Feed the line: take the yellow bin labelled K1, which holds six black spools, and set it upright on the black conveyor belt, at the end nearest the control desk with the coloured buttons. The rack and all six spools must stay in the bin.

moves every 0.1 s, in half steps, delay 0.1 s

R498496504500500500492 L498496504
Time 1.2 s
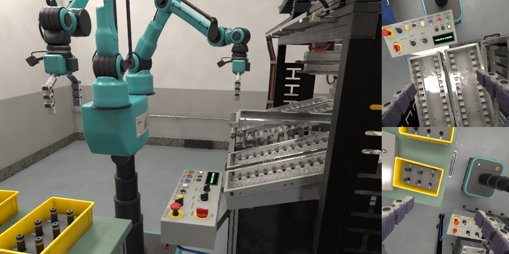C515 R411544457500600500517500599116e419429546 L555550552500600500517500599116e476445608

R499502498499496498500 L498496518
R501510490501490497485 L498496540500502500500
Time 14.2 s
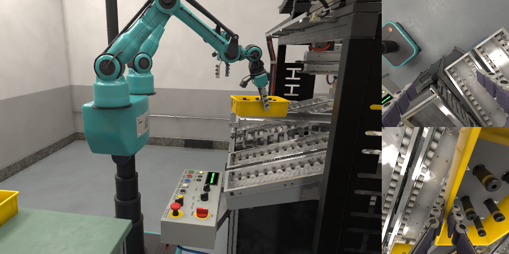C515 R593562573534593516491486599006e480453555 L557544717500600499557500582116e474442663

R565498627503526498500
R561500630504524499500
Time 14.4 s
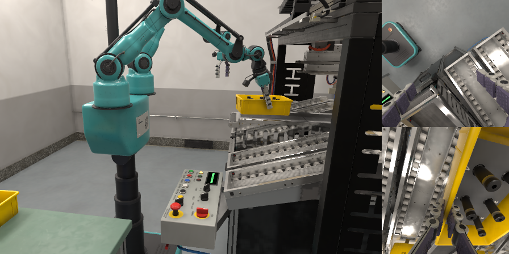C515 R599562583535593513499487599006e483457560 L557544717500600499557500582116e474442663

R558502632506522498500
R554504630505518497500
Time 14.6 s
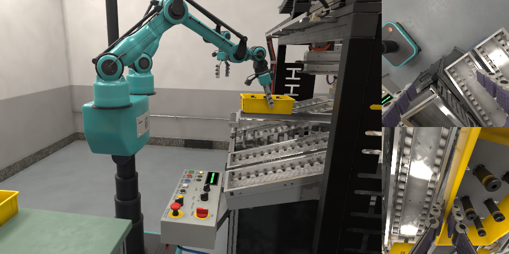C515 R605563594536593510506487599006e487463565 L557544717500600499557500582116e473442663

R550508623505514497500
R541514607
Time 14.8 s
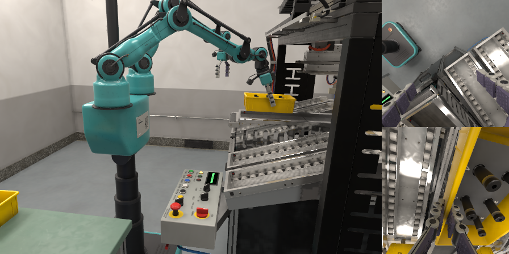C515 R609564605536593508512487598006e490469571 L557544717500600499557500582116e473442663

R531524587503506498500
R522538562
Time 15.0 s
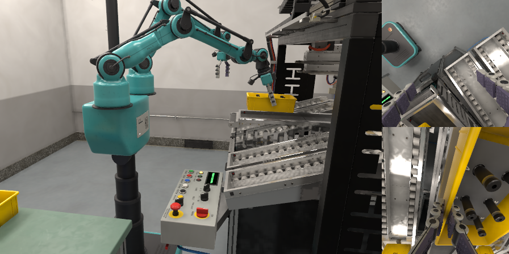C515 R613566615537593507516487598006e493476576 L557544717500600499557500582116e473442663

R513550542
R507552522
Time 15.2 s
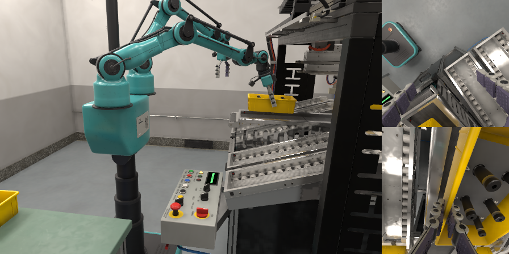C515 R616569621537593506517487598006e495483579 L557544717500600499557500582116e473442663

R502546511506500498500
R499528503
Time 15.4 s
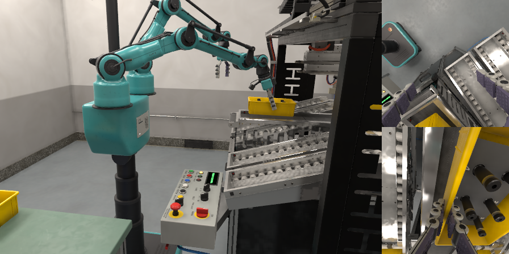C515 R617574624537593506517487598006e496488581 L557544717500600499557501582116e473442663

R497510499504500499500
hold
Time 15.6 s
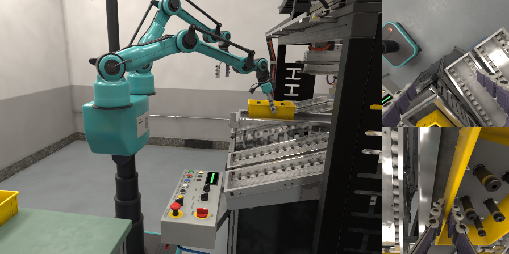C515 R617578624538592506517486598006e497490581 L557544717500600499557501582116e473442663

hold
hold
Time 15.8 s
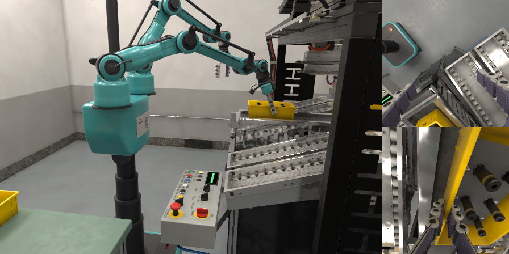C515 R617579624538592507517486598006e497491581 L557544717500600499557501582116e473442663

R496492498505500497500
R496494498
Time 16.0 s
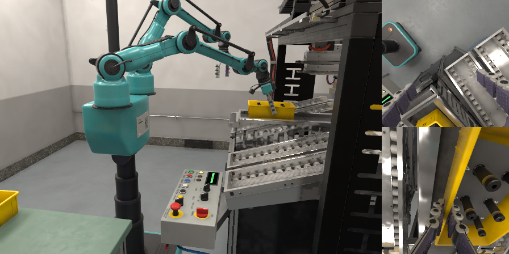C515 R617579624538592506517486598006e497491581 L557544717500600499557501582116e473442663

R494498499
R494502499
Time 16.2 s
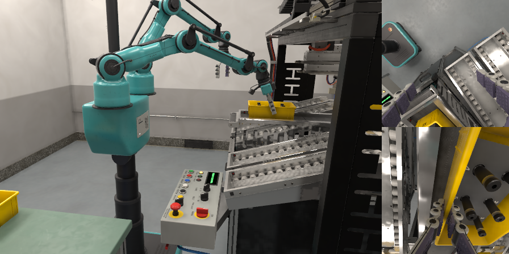C515 R617579624539592507517485597006e497490581 L557544717500600499557501582116e473442663

R497504499
R497506499504500499500
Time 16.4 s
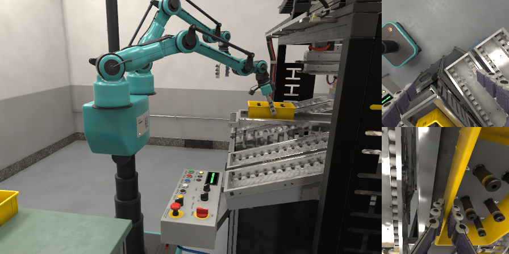C515 R617580624539592507517485597006e497490581 L557544717500600499557501582116e473442663

R497506499
R496506498
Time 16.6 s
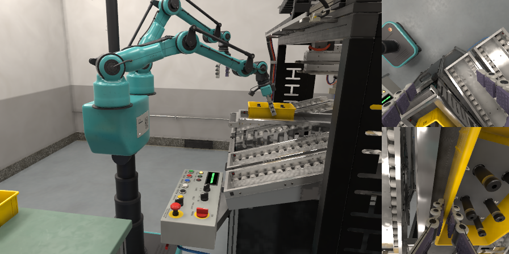C515 R617581624539592507517485597006e497491581 L557544717500600499557501582116e473442663

R496506498
R496492498
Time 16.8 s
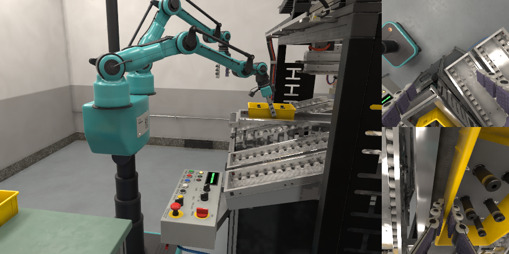C515 R617582624539592507517485597006e498492581 L557544717500600499557501582116e473442663

hold
hold
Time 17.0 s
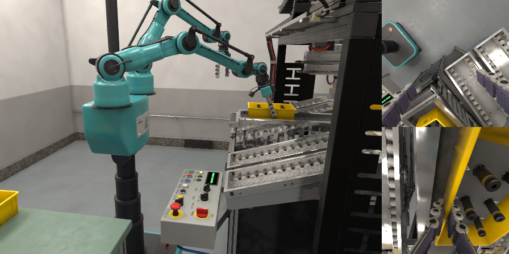C515 R617582624539592508517485597006e498492581 L557544717500600499557500582116e473442663

hold
hold
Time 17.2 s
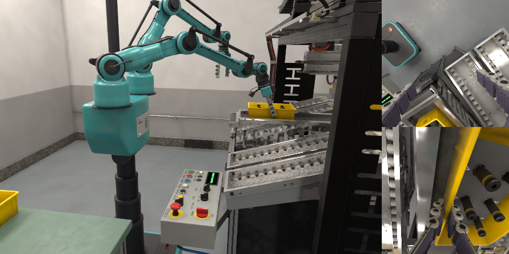C515 R617582624539592507517485597006e498492581 L557544717500600499557501582116e473442663

hold
R496494498500500500516
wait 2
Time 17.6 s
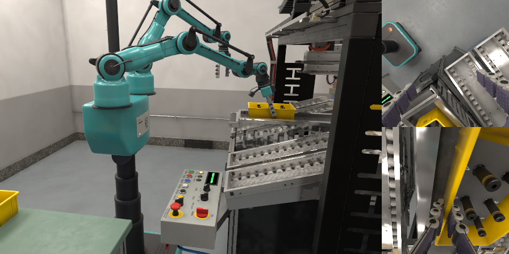C515 R617582624539592507517485597006e498492581 L557544717500600499557501582116e473442663

hold
R496496498
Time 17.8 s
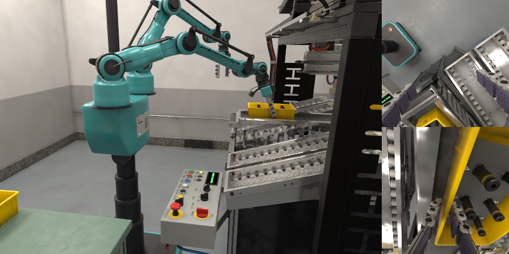C515 R617581624539592507517486598022e498492581 L557544717500600499557501582116e473442663

R493484497
R485468495
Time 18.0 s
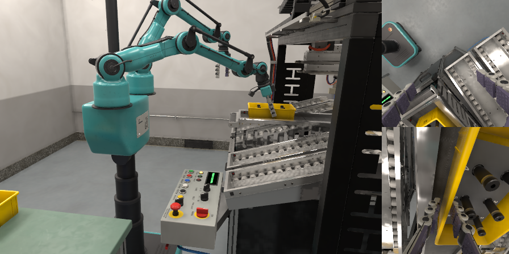C515 R617581624539592507517485597023e498492581 L557544717500600499557501582116e473442663

R474444493
R460424490502500499540
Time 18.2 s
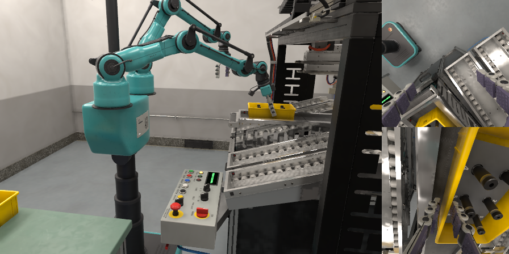C515 R617580624539592507517485597023e497490581 L557544717500600499557501582116e473442663

R445412489500500500540
R428412485500500500540
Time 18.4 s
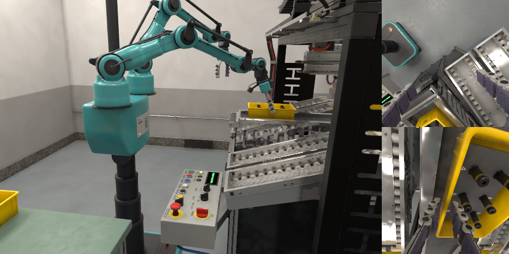C515 R614574623539592508517485597023e495484580 L557544717500600499557501582116e473442663

R411418484500500500540
R400426482500500500537
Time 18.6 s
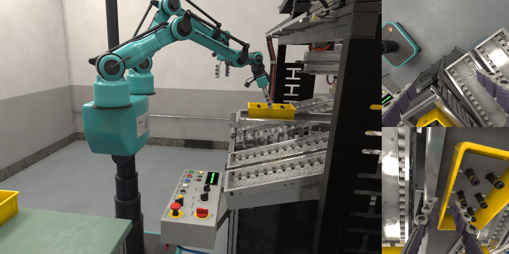C515 R609567622539592508517485597043e491474579 L557544717500600499557501582116e473442663

R395432483
R397438482
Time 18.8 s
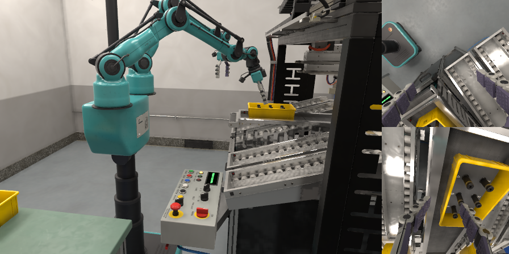C515 R601561621540592508517485597066e485465578 L557544717500600499557501582116e474442663

R410446483
R426456486
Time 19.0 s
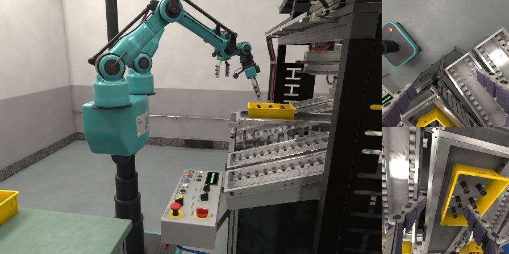C515 R593556620540591508517484597080e478457576 L557544717500600499557501582116e474442663

R451470491
hold
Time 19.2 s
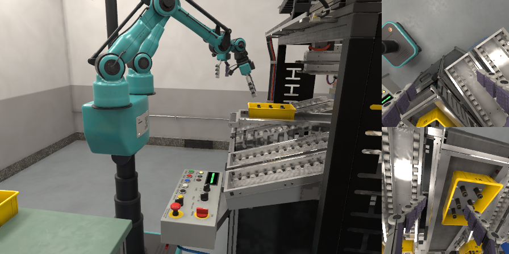C515 R585551619540592508517485597080e471450574 L556544717500600499557501582116e474442663

hold
hold
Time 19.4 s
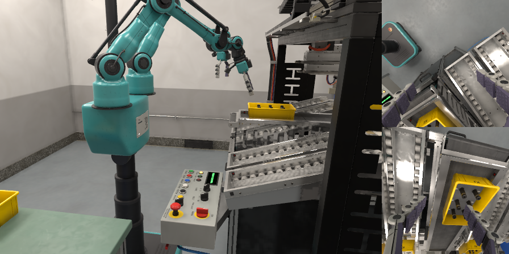C515 R583550618539592508517485597080e471449573 L557544717500600499557501582116e474442663

hold
hold
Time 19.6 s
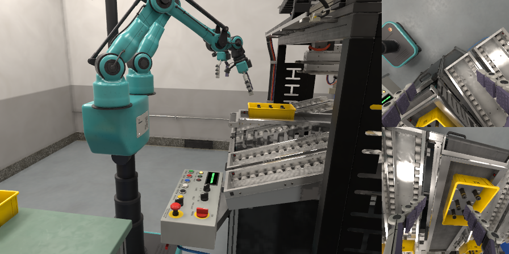C515 R583550618539592508517485597080e471449573 L557544717500600499557501582116e474442663

hold
hold
R497496495
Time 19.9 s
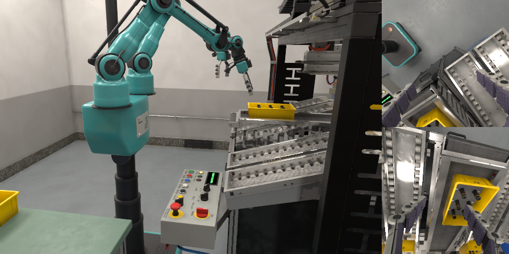C515 R583550618539592508517485597080e471449573 L557544717500600499557501582116e474442663

hold
hold
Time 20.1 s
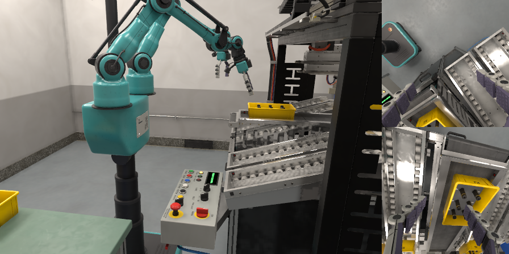C515 R583550618539592508517485597080e471449573 L557544717500600499557501582116e474442663

hold
hold
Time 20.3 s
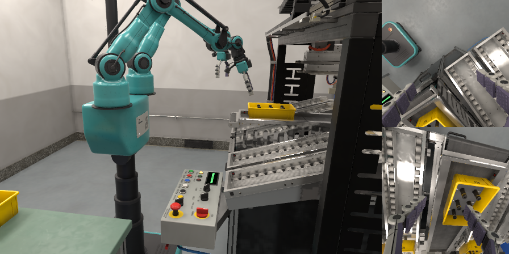C515 R583550618539592508517485597080e471449573 L557544717500600499557501582116e474442663

hold
hold
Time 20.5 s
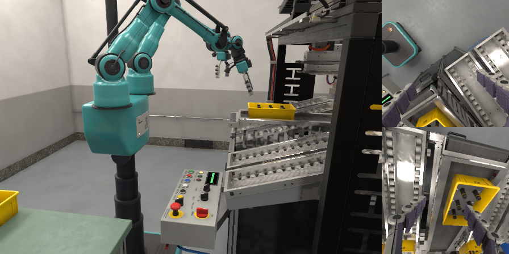C515 R583550618539592508517485597080e471449573 L557544717500600499557501582116e474442663

hold
hold
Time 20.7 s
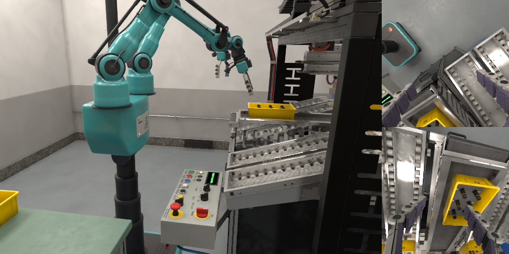C515 R583550618539592508517485597080e471449573 L557544717500600499557501582116e474442663

hold
hold
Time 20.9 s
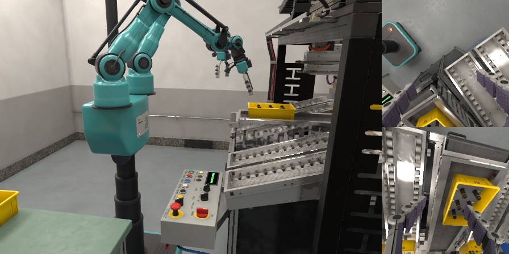C515 R583550618539592508517485597080e471449573 L557544717500600499557501582116e474442663

done
